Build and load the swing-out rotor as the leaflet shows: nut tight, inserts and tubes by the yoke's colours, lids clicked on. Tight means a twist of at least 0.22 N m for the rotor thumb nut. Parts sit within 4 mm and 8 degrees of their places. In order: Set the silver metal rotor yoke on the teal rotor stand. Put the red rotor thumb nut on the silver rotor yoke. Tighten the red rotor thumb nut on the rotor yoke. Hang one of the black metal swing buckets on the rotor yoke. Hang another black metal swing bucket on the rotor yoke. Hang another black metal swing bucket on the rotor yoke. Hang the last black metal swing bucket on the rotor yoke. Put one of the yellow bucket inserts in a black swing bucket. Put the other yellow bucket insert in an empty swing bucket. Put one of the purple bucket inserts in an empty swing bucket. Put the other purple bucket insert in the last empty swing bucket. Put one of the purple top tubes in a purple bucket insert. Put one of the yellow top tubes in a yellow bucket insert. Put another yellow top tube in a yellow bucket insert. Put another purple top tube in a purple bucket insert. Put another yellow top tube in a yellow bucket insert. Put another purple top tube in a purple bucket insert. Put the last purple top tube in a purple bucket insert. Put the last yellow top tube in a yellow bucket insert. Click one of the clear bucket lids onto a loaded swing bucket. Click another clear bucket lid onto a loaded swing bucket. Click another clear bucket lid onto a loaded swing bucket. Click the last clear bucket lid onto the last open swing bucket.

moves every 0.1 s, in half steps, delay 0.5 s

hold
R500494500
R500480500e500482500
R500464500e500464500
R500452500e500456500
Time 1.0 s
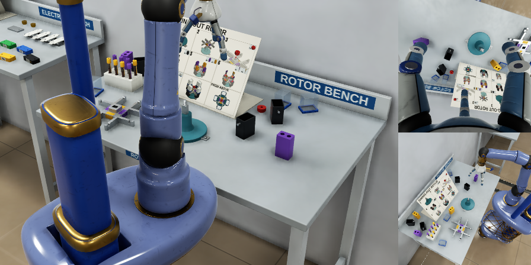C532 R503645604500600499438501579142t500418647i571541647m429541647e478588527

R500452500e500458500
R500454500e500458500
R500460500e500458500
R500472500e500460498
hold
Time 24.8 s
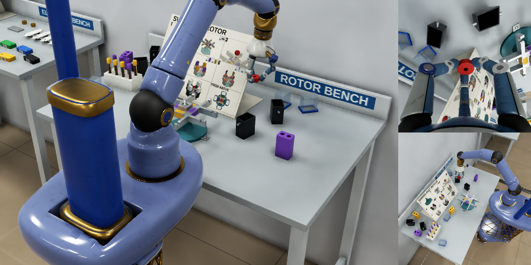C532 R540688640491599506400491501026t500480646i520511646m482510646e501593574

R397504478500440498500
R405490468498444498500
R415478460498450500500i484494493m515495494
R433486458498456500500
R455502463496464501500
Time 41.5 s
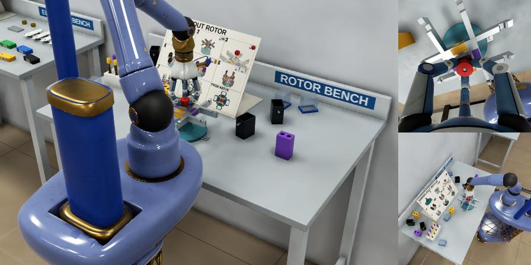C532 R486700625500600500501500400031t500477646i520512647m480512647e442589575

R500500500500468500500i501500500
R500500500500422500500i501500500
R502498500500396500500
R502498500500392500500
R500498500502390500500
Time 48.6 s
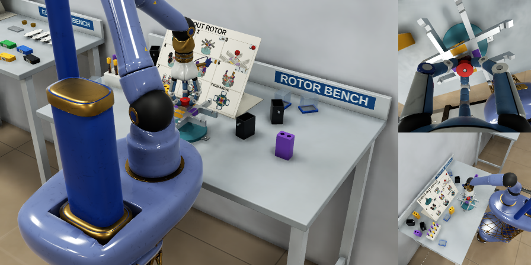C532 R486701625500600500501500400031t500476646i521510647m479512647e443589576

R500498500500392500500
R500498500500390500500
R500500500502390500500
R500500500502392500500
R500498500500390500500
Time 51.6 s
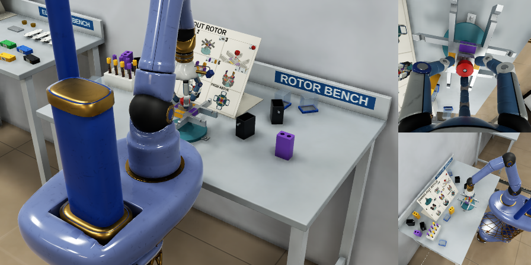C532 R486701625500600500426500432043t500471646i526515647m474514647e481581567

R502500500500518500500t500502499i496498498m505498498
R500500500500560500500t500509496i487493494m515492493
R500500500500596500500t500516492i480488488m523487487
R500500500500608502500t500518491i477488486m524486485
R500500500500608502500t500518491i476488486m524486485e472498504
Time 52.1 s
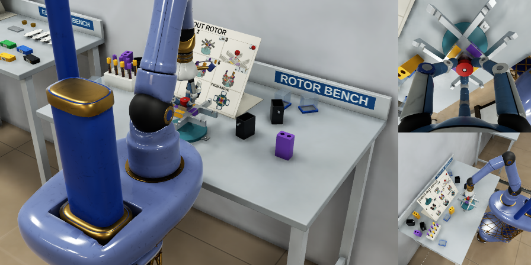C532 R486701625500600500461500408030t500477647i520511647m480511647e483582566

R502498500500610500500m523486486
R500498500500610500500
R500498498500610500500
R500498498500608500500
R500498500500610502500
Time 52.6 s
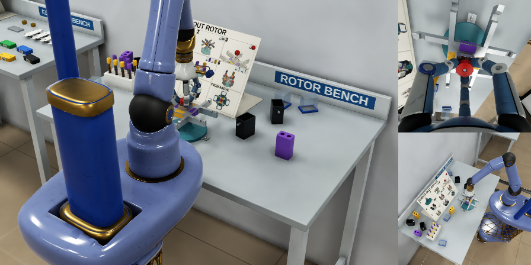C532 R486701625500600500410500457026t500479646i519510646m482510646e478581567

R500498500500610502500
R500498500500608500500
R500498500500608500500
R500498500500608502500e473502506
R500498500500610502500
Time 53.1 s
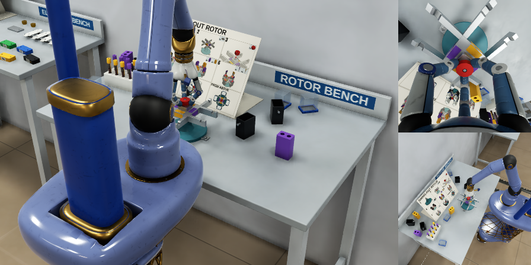C532 R486701625501600500412500548026t500479646i518510646m482510646e473581568

R498498500500610500500
R498498500500610500500
R500498500500608502500
R500498500500608502500
R500500500500610500500
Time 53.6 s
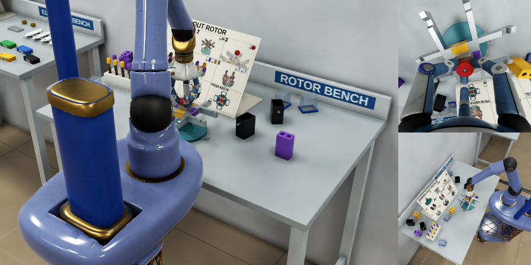C532 R486701625500600500507500600026t500479646i518510646m482510646e466582570

R500500500500610500500
R500500500500610500500e467508507
R498500502500608502500
R500500502500610502500
R500500500500608500500
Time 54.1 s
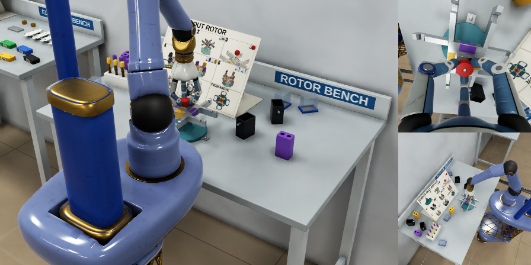C532 R486701625500600500590500543026t500479646i518510646m482510646e460583571

R500500502500610500500
R500500502500610500500t500511495i485493493m514492493e459518511
R502500500500610500500t500502499i497499499m503498499
R502500500500592500500t500499500i501500500m499500500
R502500500500550500500t500498500i501501500m499500500
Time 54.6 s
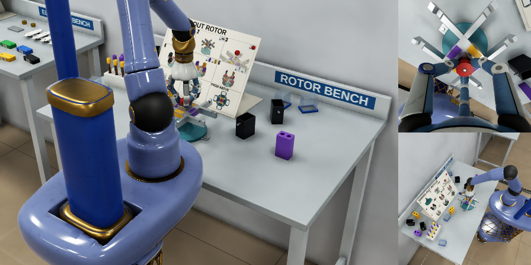C532 R486701624500600500582500443026t500479646i519510646m482510646e451585573

Rt500499500i501501500m499500500
Rt500498500i501502500m498499500
R500502500500500500500t500494500i505504500m494502499
Rt500494500m493502499
R500500500500482500500t500496500m495502500
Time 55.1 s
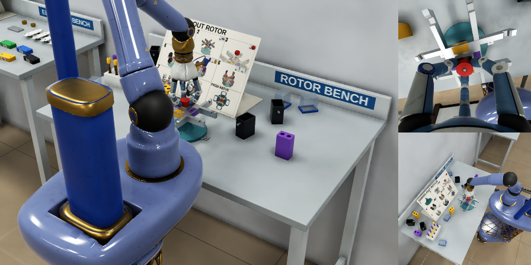C532 R486701625500600500504500400030t500477646i521510647m481513647e443589576

R500498500500440500500t500499500
R502498500500406500500
R502498500500392500500
R500498500500388500500
R498500498500390500500m501500500e530488489
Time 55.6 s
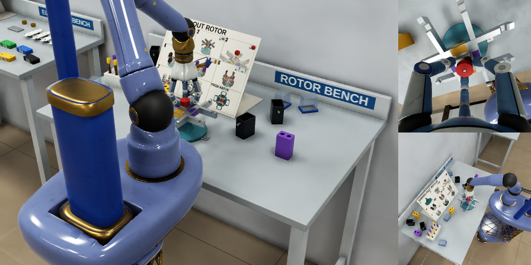C532 R486701625500600500503500400042t500470646i525514647m475514646e443589576

R500500500502392500500
R500498500500390500500
R502498500500392500500
R500500500500390500500
R500500500500390500500
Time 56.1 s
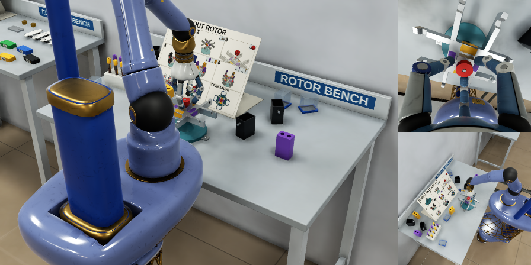C532 R486701625500600500575500434044t500470646i526515647m473515647e451585574

R500498500500392500500
R500498500500390500500
R500500500500390500500
R500500500500390500500e518496496
R500500500500392498500
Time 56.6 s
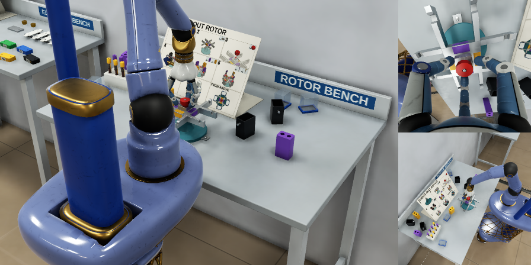C532 R486701625500600500595500532044t500470646i526515647m474515647e460583571

R500500500500390498500
R502498500500390500500
R502498500500392500500
R500500500500392500500
R500500500500392500500
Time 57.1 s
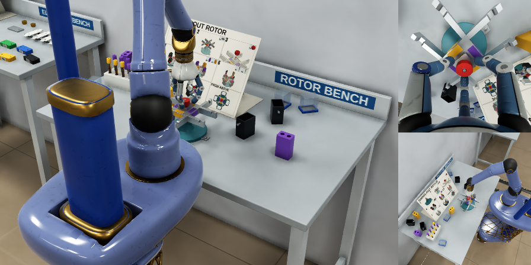C532 R486701625500600500520500598044t500470646i526515647m474515647e466582570

R500500500500392498500
R500498500500392498500
R500498500500392500500
R500500498500392500500e516500496
R500500498500390500500
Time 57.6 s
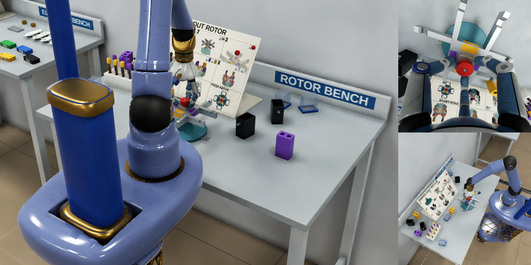C532 R486701625500600500425500566044t500470646i526515647m474515647e473581568

R500500500500390500500t500504500i496498500m504498500
R502500500500390500500
R500500500502408500500t500504500i496498500m504498500
R500500500502452500500t500504500i496498500m504497500
R500500498500486500500t500504500i496498500m504497500
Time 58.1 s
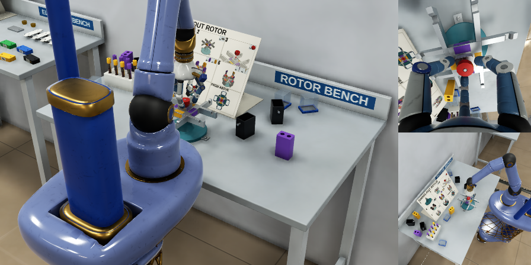C532 R486701625500600500405500469044t500470646i526515647m474515647e478581567

Rt500504500i496498500m504497500
R500500500t500504500i499500500m500501500
R500500500500518500500t500502499i496498498m504498498
R500500500500560500500t500510496i485492493m515492493
R500500500500596500500t500518491i476486485m525485485
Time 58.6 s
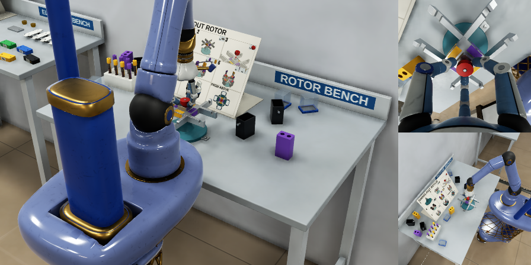C532 R486701625500600500461500408033t500475646i521512647m479512647e483582566

R500500500500608500500t500521489i472485482m528483482
R500498500500608502500i473485483e473498506
R502498500500612502500m526483483
R500498500500610500500
R500498500500610500500m525482483
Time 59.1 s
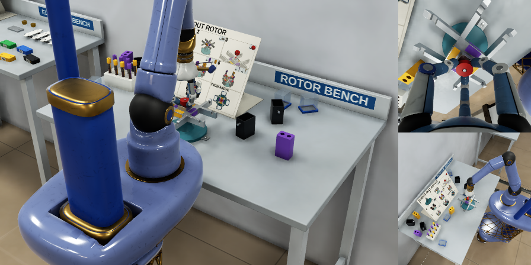C532 R486701625500600500435500424027t500478646i519511646m481511646e481581567

R500498500500610500500
R502498500500610502500
R502498500500610502500
R502498500500608500500
R500498500500592500500
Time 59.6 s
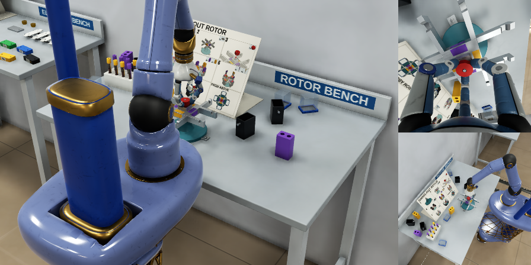C532 R486702625500600500402500518026t500479646i518510646m482511646e475581568

R500498500500550502500
hold
Ri472488483m522480483
hold
hold
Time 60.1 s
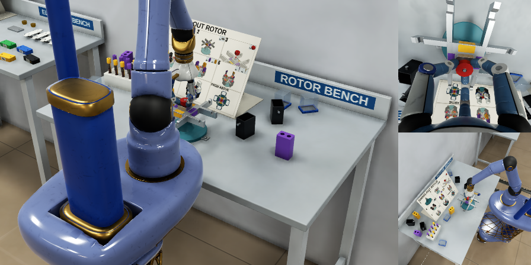C532 R486701625501600500465500594026t500479646i518510646m483512646e469581569

Rm522478483
R498496498
hold
hold
R500496498500518500500
R500496498500534500500
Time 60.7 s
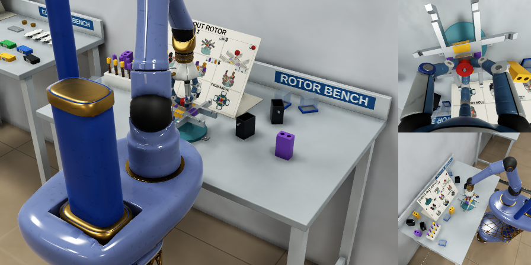C532 R486701625500600500477500597026t500479646i519509646m484512646e470581569

R500496498500540500500
R500496498500542500500e484502502
R500496498500542500500
R500496498500540500500
R500496498500542502500
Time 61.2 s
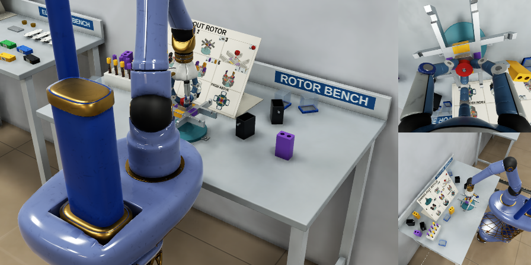C532 R486701625500600500486500599026t500479646i517511646m482510646e469581569

R498496498500540502500t500521489i473488483m522477482
R498496498500530500500
R498496498500520500500i471490483m520475482
R498496498500516500500
R500500500500498500500
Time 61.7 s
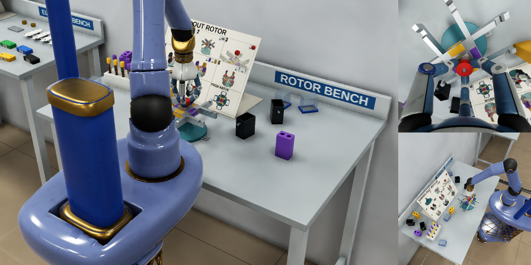C532 R486701625501600500523500597026t500479646i519509646m483512646e466582570

hold
Ri471491483m519475482
hold
hold
Rt500517492i477491488m518480486
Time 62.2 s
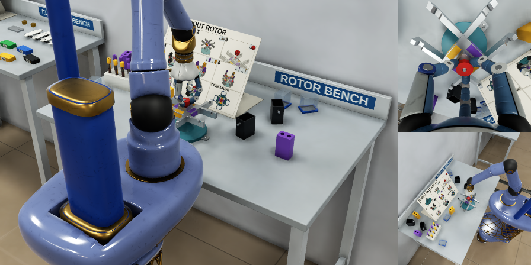C532 R486701625501600500542500591026t500479646i519508646m483512646e465582570

Rt500507497i490497496m507492496
Rt500499500i500501500m499500500
Rt500499500i501501500m499500500
Rt500498500i501501500m498500500
Rt500498500i501501500m498500500
R500500498t500495500i505503500m494502500
Rt500494500i505504500m492502500
Rt500496500i504504500m491502500
Rm495501500
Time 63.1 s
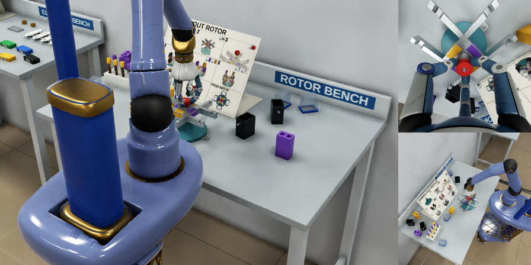C532 R486701625500600500539500592031t500476646i521509646m482514646e465582570

Ri500502500m499500500
Ri500501500
hold
hold
hold
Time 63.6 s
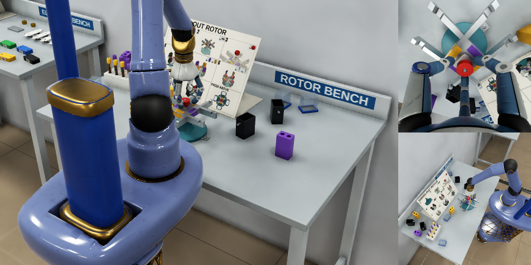C532 R486701625500600500539500592044t500470646i526514646m473516646e465582570

hold
R500498500
R500488500
R502476500
R512460497500504500500
R526448496500508500500t500497500i503502500m498501500
R554462492500512500500t500491500i508505500m493504500
R582486490500518500500m492504500
R596504489498522500500
R598512488500524500500
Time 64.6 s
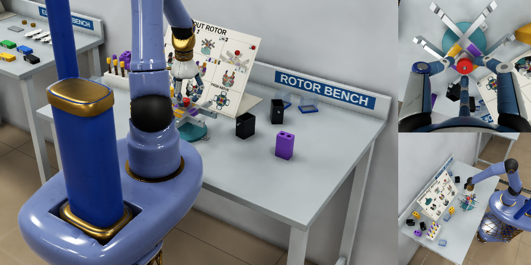C532 R486698625500600500540499592044t500470646i526515647m474515646e465580566

R597514486500524500500
R595516487500522498500
R592516488500522498500
R589516486500522500500
R575520489502520500500
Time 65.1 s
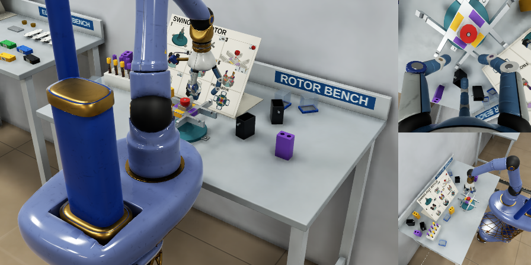C532 R503692622500600500551500586060t500462646i533519647m467519646e470580566

R557524491502518498500
R532522495500512498500
R514518499500508500500
hold
R500502500
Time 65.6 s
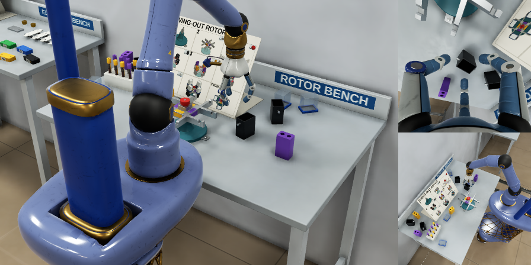C532 R531697618499600500570501571062t500461646i534519647m466519646e483586575

hold
hold
hold
hold
hold
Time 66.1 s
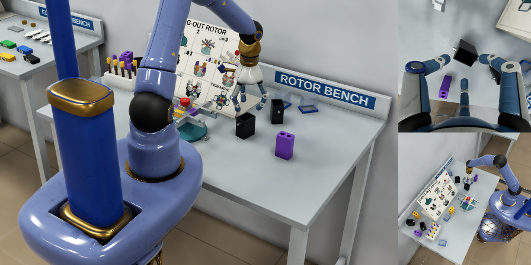C532 R537701618499600500576501565062t500461646i534519647m466519646e486589578

R502500500
hold
R502500500
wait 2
R498508500
R498520498500498498500
R496532499500496498500e500512516
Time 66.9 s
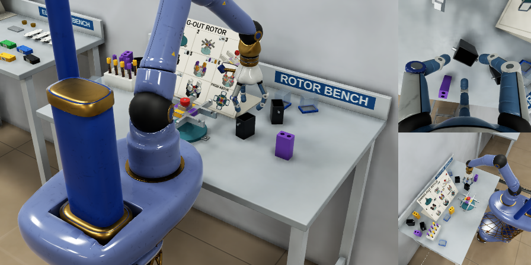C532 R537701617500600500576500565062t500461646i534519647m466519646e486589578

R496540499e504516520
R496538499e508516517
R498532498e509514512
R500520500e508510508
R500514500e505506505
Re503504503
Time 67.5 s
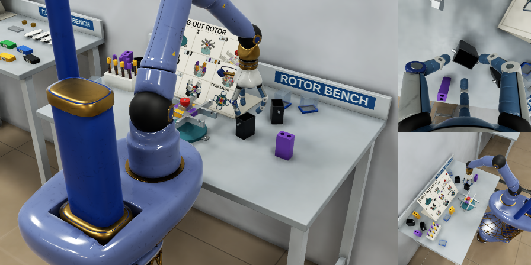C532 R536706617500600500575500566062t500461646i534519647m466519646e486591580

hold
hold
Rt500504500i496498500m504498500
hold
Rt500504500i496498500
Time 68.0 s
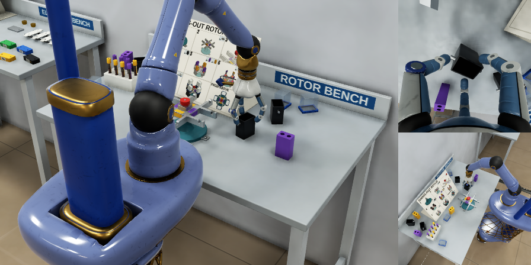C532 R536714617500600500575500566062t500461646i534519647m466519646e488594583

Rt500504500i496497500m504498500
Rt500504500i496497500m504498500
Rt500504500i496498500
Rt500504500i496498500m504498500
Rt500499501i500501500
Rt500498500i501500500m501500500
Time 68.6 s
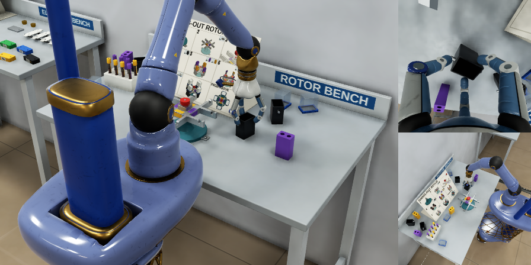C532 R536714617501600500575500566054t500465646i530517647m469518646e488594583

Rt500504499i494497498m504498499
Rt500509498i488493496m510495497
Rt500512496i484491494m514492495
Ri486492495
R500492500i487493495
R500480500t500509497m513494495
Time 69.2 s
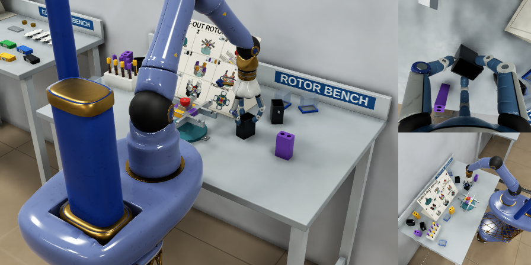C532 R536714617500600500575500566046t500469646i527515647m473515646e488594583

R497458503500502500500i486494495
R488432509500508502500
R473416518500522500500
R454416531500538500500
R436428543500552500500
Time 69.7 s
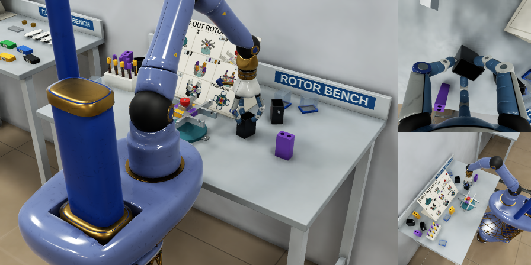C532 R536712617501600500575500566042t500471646i525513646m474514646e487593582

R427444549498560502500
R420458555498566502500
R417466558500570500500e441506511
R418476555500572500500
R420484555500574502500
